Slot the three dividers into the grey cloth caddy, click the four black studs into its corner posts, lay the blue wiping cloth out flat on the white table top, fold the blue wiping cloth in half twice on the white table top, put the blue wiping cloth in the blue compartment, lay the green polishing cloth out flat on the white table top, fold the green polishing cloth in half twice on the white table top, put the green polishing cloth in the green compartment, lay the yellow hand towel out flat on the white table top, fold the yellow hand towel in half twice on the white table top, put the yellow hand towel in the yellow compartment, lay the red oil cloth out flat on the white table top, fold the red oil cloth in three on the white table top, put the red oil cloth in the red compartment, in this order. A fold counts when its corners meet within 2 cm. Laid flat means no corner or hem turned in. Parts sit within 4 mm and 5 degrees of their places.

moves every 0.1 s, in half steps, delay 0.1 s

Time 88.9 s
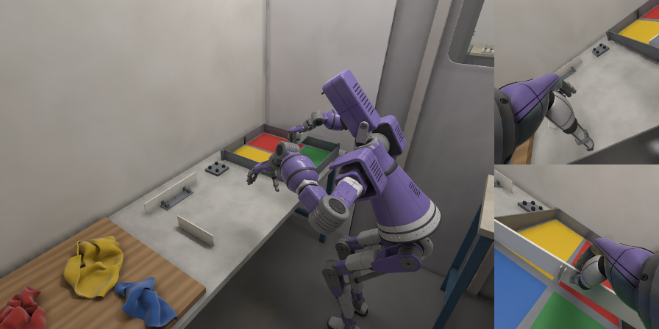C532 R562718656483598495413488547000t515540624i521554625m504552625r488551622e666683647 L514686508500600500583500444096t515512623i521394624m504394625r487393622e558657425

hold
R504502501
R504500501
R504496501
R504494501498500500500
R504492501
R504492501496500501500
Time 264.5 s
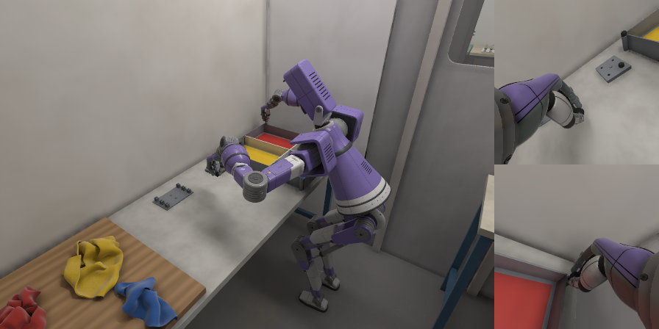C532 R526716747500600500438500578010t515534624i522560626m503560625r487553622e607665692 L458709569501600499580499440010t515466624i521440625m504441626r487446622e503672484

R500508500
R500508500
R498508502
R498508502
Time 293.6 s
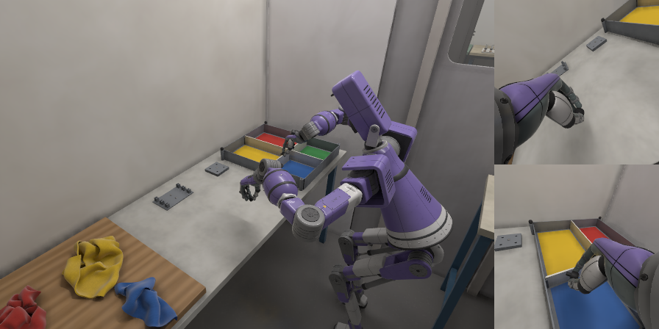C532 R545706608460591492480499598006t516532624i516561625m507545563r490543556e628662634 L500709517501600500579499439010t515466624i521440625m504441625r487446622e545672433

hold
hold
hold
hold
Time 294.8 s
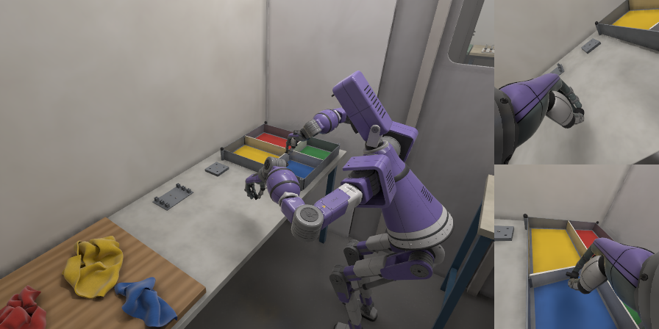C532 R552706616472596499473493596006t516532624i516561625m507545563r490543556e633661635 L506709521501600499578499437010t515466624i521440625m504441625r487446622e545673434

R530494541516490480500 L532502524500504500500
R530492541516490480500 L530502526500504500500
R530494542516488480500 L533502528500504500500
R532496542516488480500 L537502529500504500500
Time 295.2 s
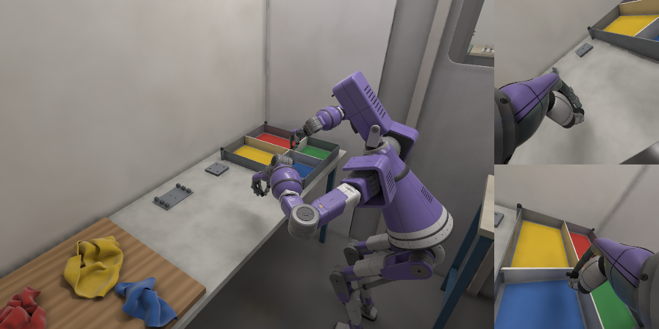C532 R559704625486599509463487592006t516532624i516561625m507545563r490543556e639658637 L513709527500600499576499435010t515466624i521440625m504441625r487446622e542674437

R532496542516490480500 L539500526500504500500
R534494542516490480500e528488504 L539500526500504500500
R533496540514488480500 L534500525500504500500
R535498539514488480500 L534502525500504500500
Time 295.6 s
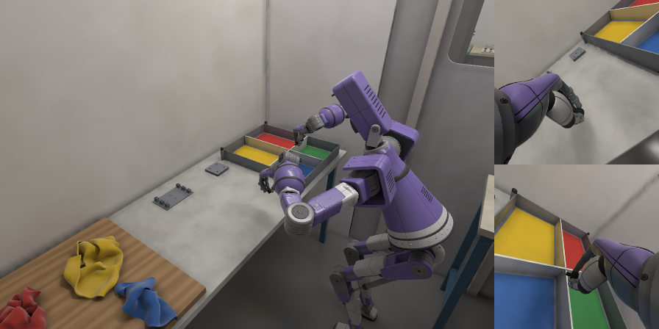C532 R567703635500598520453482587006t516532624i516561625m507545563r490543556e645656638 L522709533500600500574500433010t515466624i521440625m504441625r487446622e539676442

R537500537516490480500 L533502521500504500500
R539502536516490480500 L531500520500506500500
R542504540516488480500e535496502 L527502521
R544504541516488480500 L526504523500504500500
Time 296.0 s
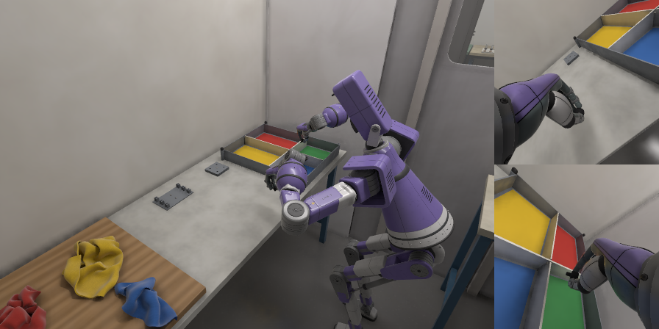C532 R576704644512594531443481580005t517533624i517560625m507545563r490543556e652656639 L529709538500600500572500430010t515466624i521440625m504441625r487446622e537678447

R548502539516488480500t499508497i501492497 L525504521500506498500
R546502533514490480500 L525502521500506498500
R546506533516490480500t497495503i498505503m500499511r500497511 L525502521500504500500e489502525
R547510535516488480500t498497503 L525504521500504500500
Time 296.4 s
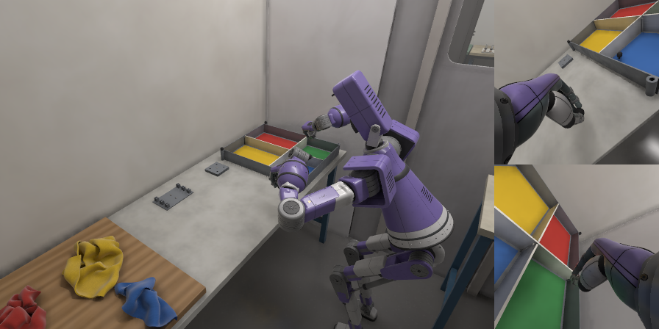C532 R586704653523587544434481572000t517541622i517552622m507544563r490543556e661656639 L534710543500600499569499428010t515466624i521440625m504441625r487446622e534680452

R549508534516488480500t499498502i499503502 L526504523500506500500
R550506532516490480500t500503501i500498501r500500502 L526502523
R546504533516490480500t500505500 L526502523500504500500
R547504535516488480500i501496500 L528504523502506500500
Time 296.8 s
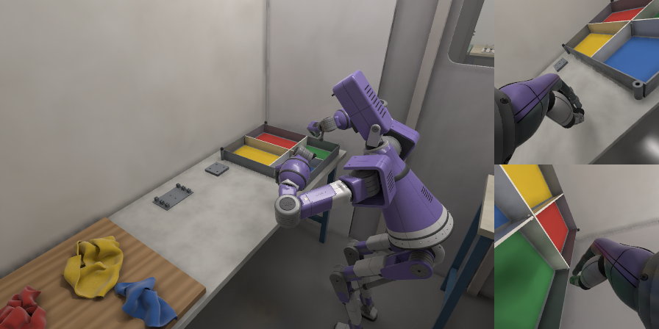C532 R597705660531577556425483564000t515539624i516555626m507544574r490540566e671659639 L540711547500600499567499425010t515466624i521440625m504441625r487446622e532681459

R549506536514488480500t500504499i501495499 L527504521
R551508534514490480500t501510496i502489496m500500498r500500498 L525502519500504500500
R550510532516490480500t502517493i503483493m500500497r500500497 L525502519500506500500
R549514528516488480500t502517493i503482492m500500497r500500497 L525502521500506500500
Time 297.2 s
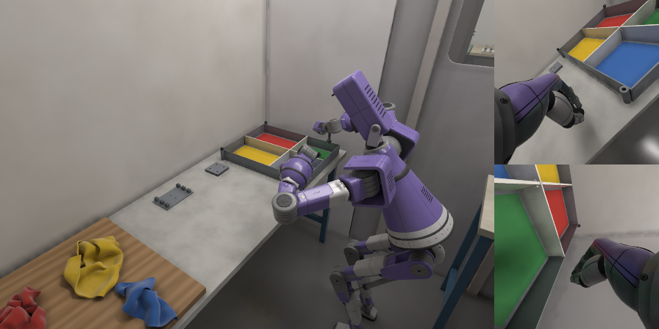C532 R608706669536565567418488556000t515542624i517552625m507544573r490540565e682662637 L546711552500600500564500423010t515466624i521440625m504441625r487446622e531683465

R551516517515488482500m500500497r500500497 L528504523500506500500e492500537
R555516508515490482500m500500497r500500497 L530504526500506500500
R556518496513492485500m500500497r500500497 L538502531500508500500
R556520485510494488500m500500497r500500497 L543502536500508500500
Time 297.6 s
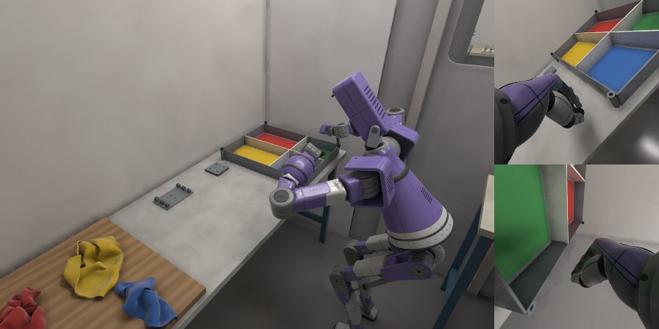C532 R619709672538551577412494548000t514543624i517552625m507544569r490540561e694668633 L552712557500600500560500420010t515466624i521440625m504442625r487446622e529683473

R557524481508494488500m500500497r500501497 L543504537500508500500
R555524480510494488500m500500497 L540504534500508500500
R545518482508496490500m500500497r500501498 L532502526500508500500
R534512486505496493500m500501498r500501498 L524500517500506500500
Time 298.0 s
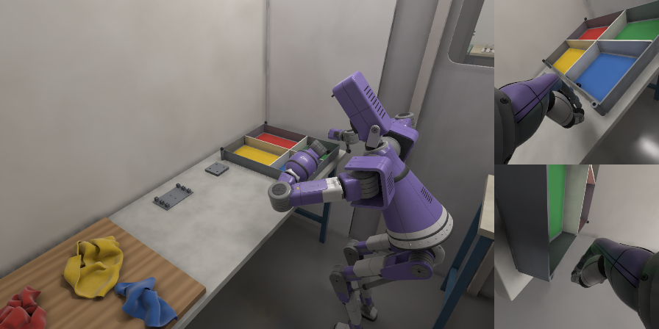C532 R631713668539543582410499543000t514543624i517552625m507544565r490541558e706672626 L561713565500600500555500417010t515466624i521440625m504442625r487446622e529685486

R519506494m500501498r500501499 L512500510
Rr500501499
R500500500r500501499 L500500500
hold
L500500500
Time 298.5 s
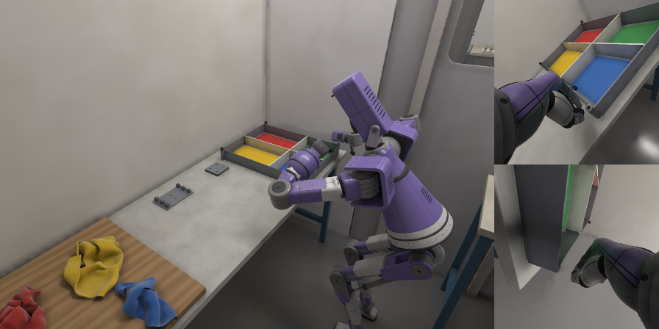C532 R635714667538541583409500542000t514543624i517552625m507545563r490543556e711673622 L563713566500600500554500416010t515466624i521440625m504442625r487446622e529686490

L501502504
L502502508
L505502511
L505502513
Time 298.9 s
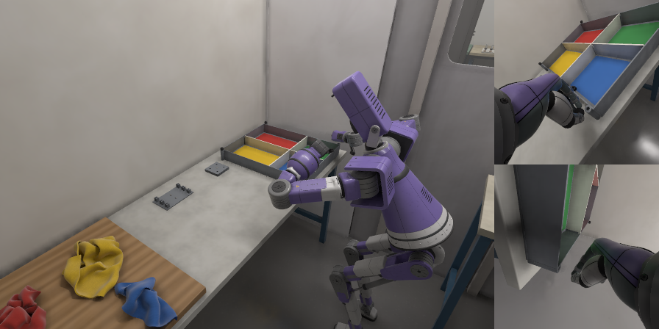C532 R635714667539541583409500542000t514543624i517552625m507545563r490543555e710673622 L564713568500600500554500416010t515466624i521440625m504442625r487446622e529686491

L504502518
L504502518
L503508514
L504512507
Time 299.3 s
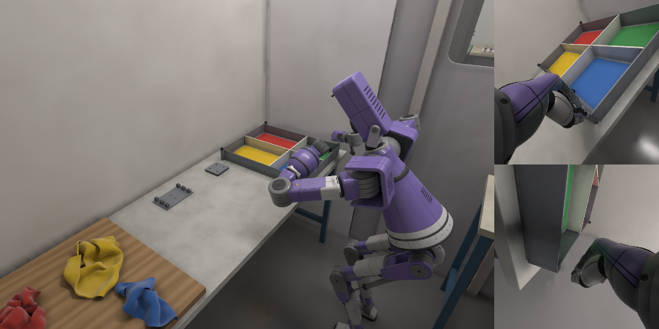C532 R635714667539541583409500542000t514543624i517552625m507545563r490543555e710673622 L564714571500600500554500416010t515466624i521440625m504442625r487446622e530686495

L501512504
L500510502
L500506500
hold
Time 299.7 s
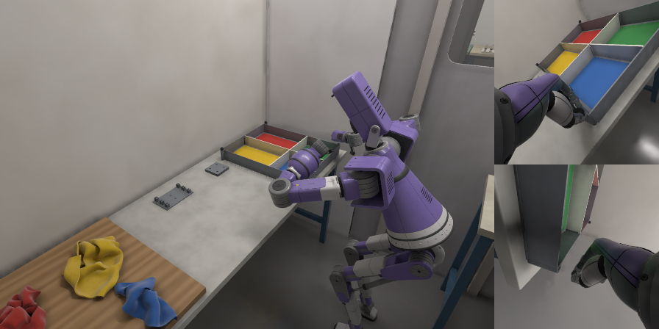C532 R635714667539541583409500542000t514543624i517552625m507545563r490543555e710673622 L565716572500600500554500416010t515466624i521440625m504442625r487446622e530688495

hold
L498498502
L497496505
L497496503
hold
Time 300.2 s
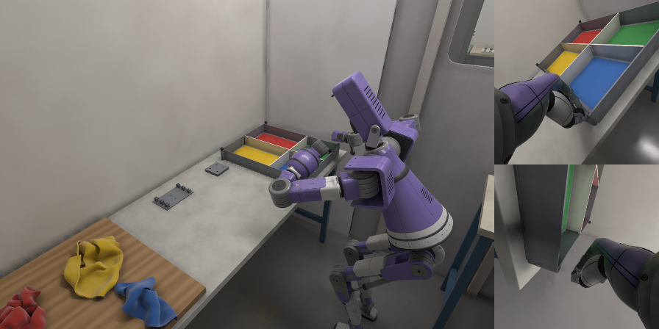C532 R635714667539541583409500542000t514543624i517552625m507545563r490543555e710673622 L564716572500600500554500416010t515466624i521440625m504442625r487446622e530688496

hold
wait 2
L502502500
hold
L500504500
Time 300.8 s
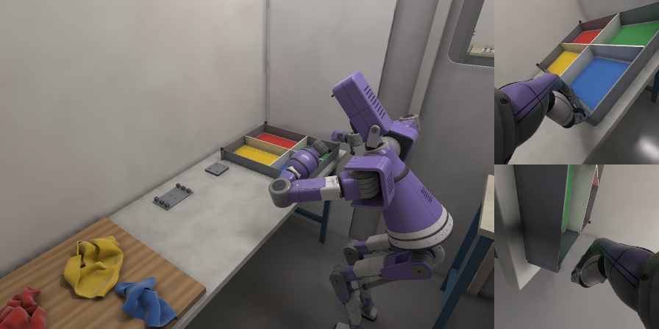C532 R635714667539541583409500542000t514543624i517552625m507545563r490543555e710673622 L564716572500600500554500416010t515466624i521440625m504442625r487446622e530688495

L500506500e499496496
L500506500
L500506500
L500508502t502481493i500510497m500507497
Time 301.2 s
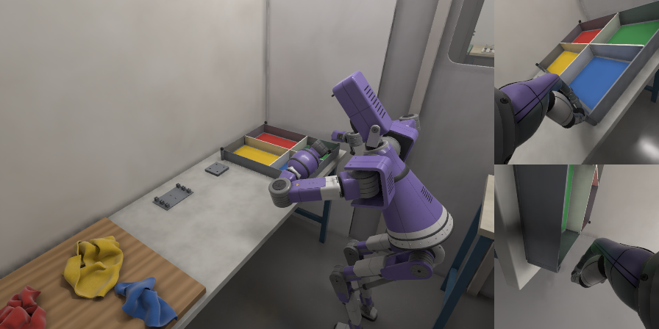C532 R635714667539541583409500542000t514543624i517552625m507545563r490543555e710673622 L564717572500600500554500416010t515467624i521440625m504442625r487446622e530687495

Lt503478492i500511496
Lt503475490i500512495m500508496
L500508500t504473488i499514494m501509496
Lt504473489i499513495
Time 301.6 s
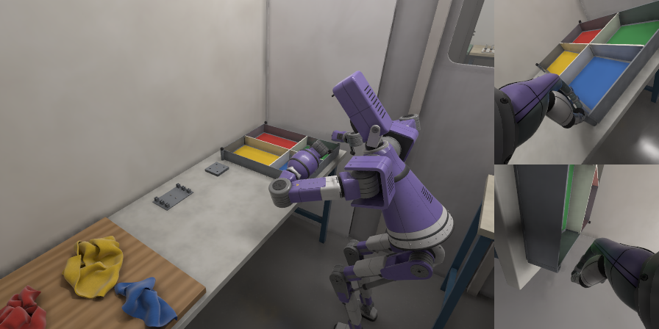C532 R635714667539541583409500542000t514543624i517552625m507545563r490543555e710673622 L565717572500600500554500416010t514466624i522441625m503442625r487446622e530688495

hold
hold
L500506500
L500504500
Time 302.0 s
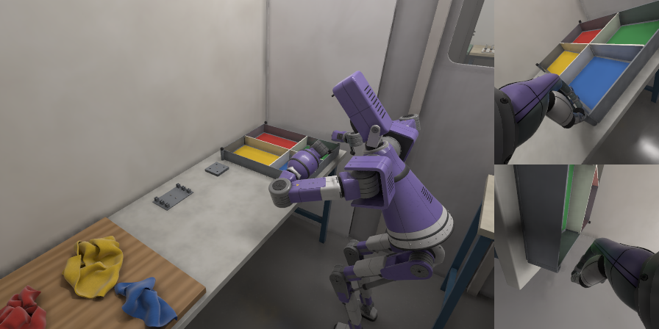C532 R635714667539541583409500542000t514543624i517552625m507545563r490543555e710673622 L564717572500600500554500416010t515466624i522441625m504441625r487446622e530688495

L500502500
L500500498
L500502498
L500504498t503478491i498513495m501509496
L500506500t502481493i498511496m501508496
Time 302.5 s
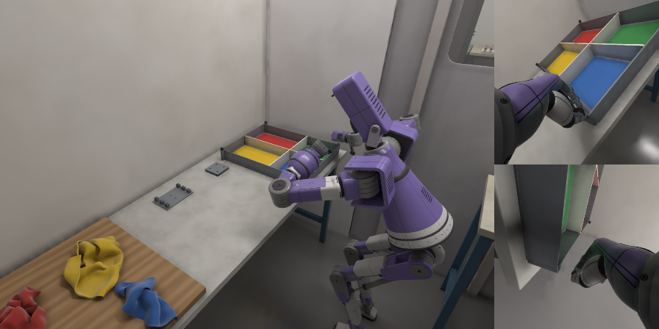C532 R635714667539541583409500542000t514543624i517552625m507545563r490543555e710673622 L564717572500600500554500416009t515465624i522440625m504441626r487446622e530688495

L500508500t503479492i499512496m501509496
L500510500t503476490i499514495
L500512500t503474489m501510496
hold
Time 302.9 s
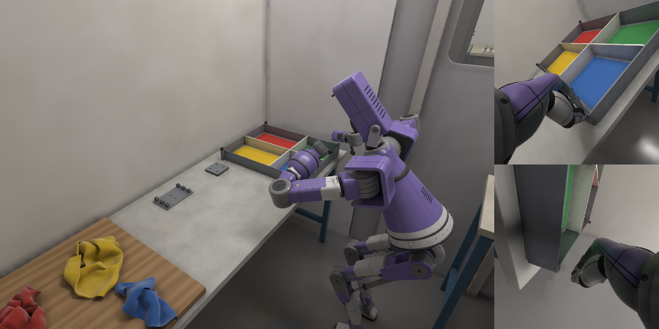C532 R635714667539541583409500542000t514543624i517552625m507545563r490543555e710673622 L564717572500600501554501416010t515466624i522440625m504441625r487446622e530688495

hold
R483492508 L500508500
R465482518 L502504500
R444472527 L500502500
R429464530 L500498500
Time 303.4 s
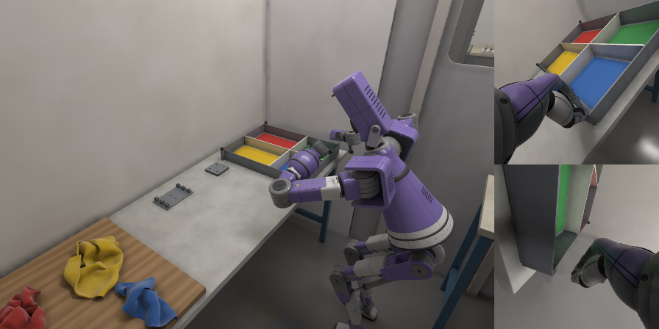C532 R631712669539541583409501542000t514543624i517552625m507545563r490543555e707672625 L564717572500600500554500416009t515465624i521440625m504441626r487446622e530688495

R419460522
R422464509498498502500e425472539 Lt503478491i499514495m500510495
R434474498490492510500 Lt502483494i499511496m500508496
R444482488484488518500
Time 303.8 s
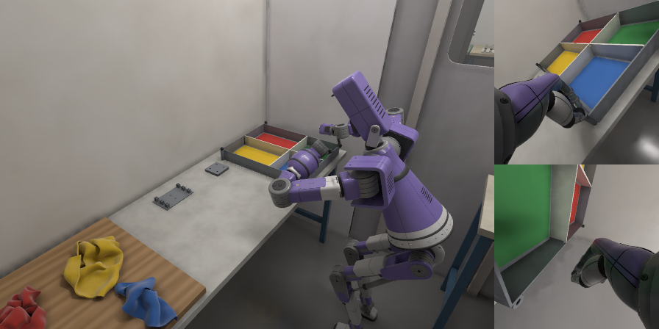C532 R615705673538541583409500542000t514543624i517552625m507545563r490543555e692667634 L564716572500600500554500416009t515465624i522440625m504441626r487446622e530687495

R447490475480486523500
R444490468479484523500
R443492464478482521500
R445494465479484523500
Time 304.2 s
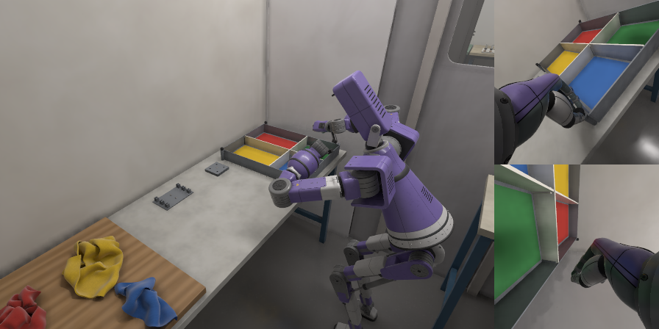C532 R602702668523557579406492533000t514543624i517552625m507545563r490543555e688665635 L564716572500600500554500416010t515466624i522440625m503441625r487446622e530687495

R449496466480484523500
R449494464480484521500e490488502 Le500500502
R447492463478484521500
R446492467478486521500
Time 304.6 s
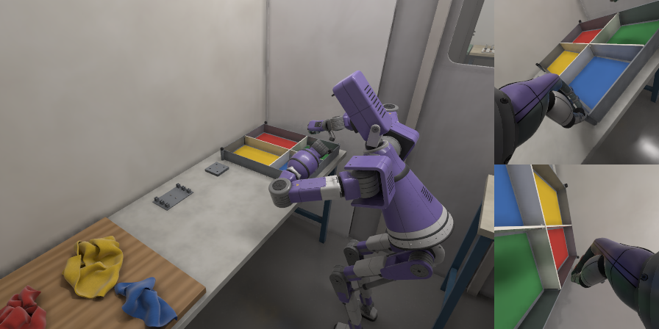C532 R590701660503571570405481524000t514543624i517552625m507545563r490543555e685663636 L564716572500600500554500416010t515466624i522440625m503441625r487446622e530687495

R446496467479484523500
R447496467479484523500
R457498463480484521500
R464500457480482521500
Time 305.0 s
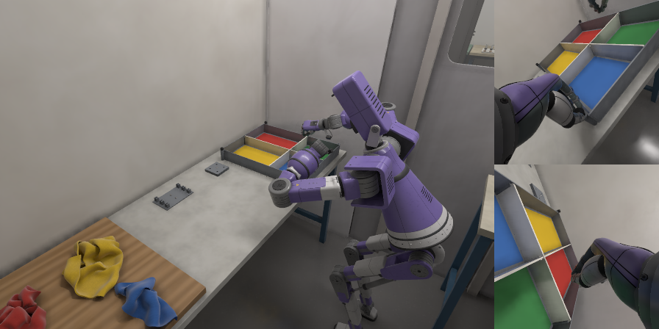C532 R577700652483581557407468517000t514543624i517552625m507545563r490543555e682662637 L564716572500600500554500416010t515466624i522440625m503441625r487446622e530687495

R473504455482478520500
R482508455484476518500
R485512450483474516500
R486514448483474516500
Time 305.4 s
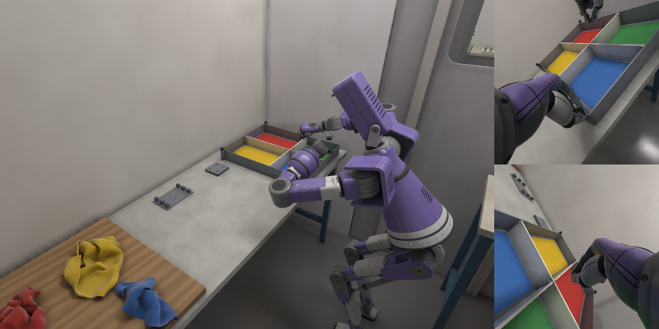C532 R570701642464584541410457508000t514543624i517552625m507545563r490543555e683664637 L564716572500600500554500416010t515466624i522440625m503441625r487446622e530687495

R486516448485474516500
R488518445485474514500
R490518445483474514500
R492518446483474516500
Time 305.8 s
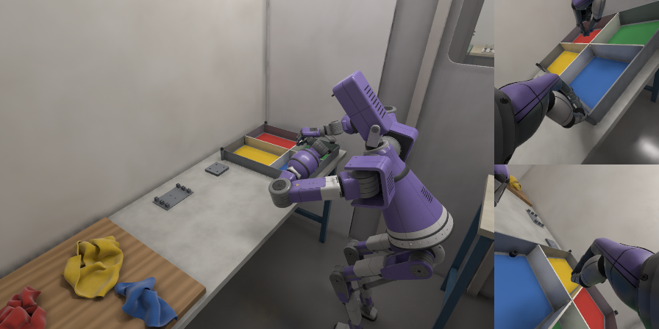C532 R566705629448582523415447497000t514543624i517552625m507545563r490543555e684667637 L564716572500600500554500416010t515466624i522440625m503441625r487446622e530687495

R490518445483474516500
R488516445483474516500
R487516443483474516500
R488516445485474516500
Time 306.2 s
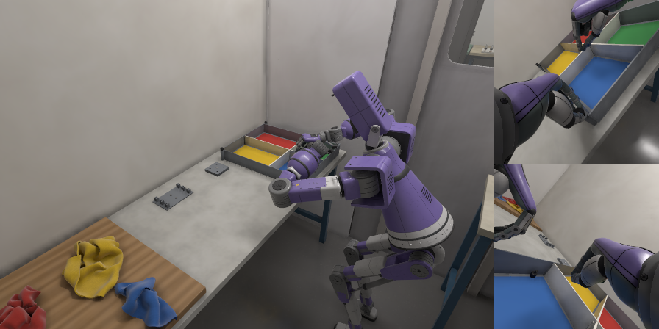C532 R564708616436577501423437488000t514543624i517552625m507545563r490543555e684672637 L564716572500600500554500416010t515466624i522440625m503441625r487446622e530687495

R490514457489480513500
R496512472492486508500
R499506486
R499502496498498502500
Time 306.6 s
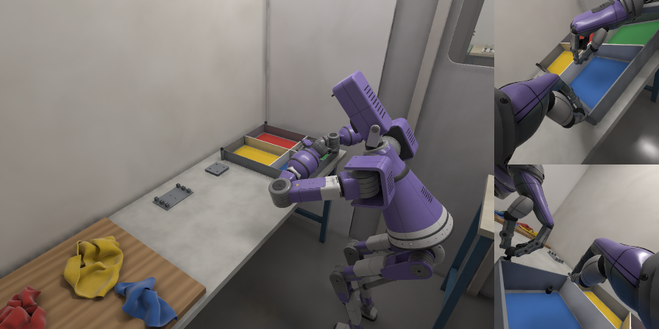C532 R562711606431570484432429483000t514543624i517552625m507545563r490543555e682683636 L564716572500600500554500416010t515466624i522440625m503441625r487446622e530687495

hold
hold
L500498498
L500494498
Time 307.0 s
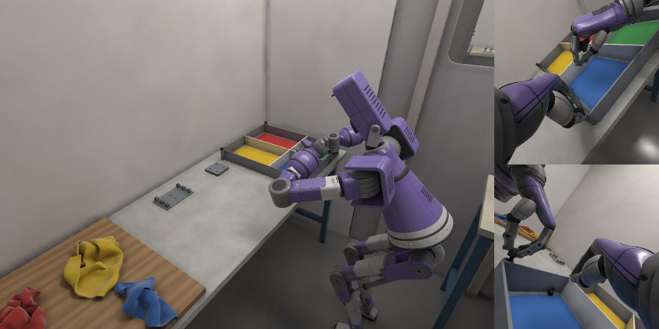C532 R561711605430570483433428483000t514543624i517552625m507545563r490543555e682685635 L564716572500600500554500416010t515466624i522440625m503441625r487446622e530687495

L500496500494500499500
L500498502487500497500
L499500504485500495500
L497500505485500495500
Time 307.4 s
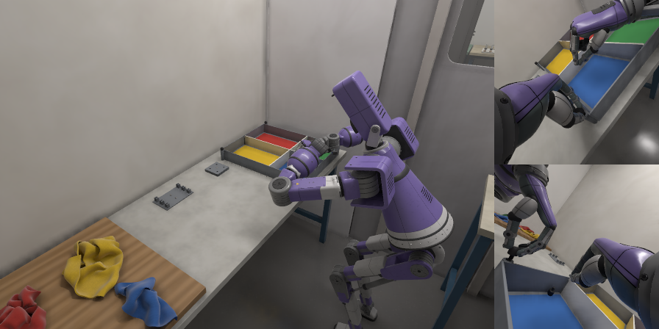C532 R561711605430570483433428483000t514543624i517552625m507545563r490543555e682685635 L564716572501600495554495416010t515466624i522440625m503441625r487446622e530686497

L499500504485500497500
L499498504487500497500
L498498502493500497500
L498500500498500498500
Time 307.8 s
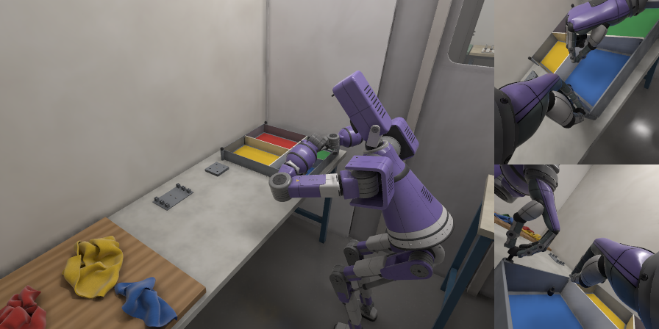C532 R561711605430570483433428483000t514543624i517552625m507545563r490543555e682685635 L564716572504599484553484417010t515466624i522440625m503441625r487446622e531684501

L500500500
hold
hold
L502500502
L504502501
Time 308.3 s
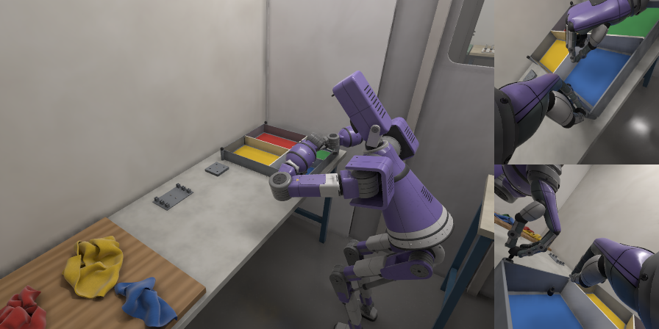C532 R561711605430570483433428483000t514543624i517552625m507545563r490543555e682685635 L564715572505598483553483417010t515466624i522440625m503441625r487446622e531684502

L504504501
L502504500
L502506500
L502508500
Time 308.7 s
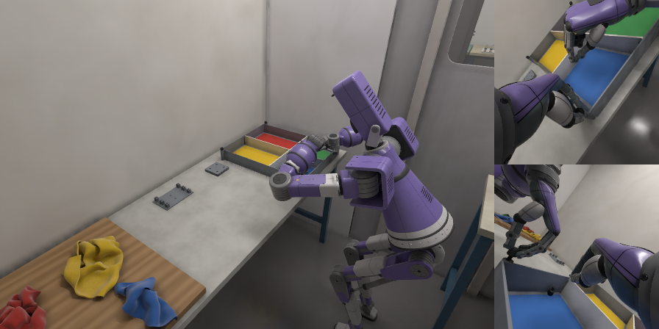C532 R561711605430570483433428483000t514543624i517552625m507545563r490543555e682685635 L565716572505598483553483417010t515466624i522440625m503441625r487446622e531685502

L502506500
L500506500t502481493i499512495m501508496
L500510500t502478492i498513495m501509496
L500510500t503476490i498515494m501510495
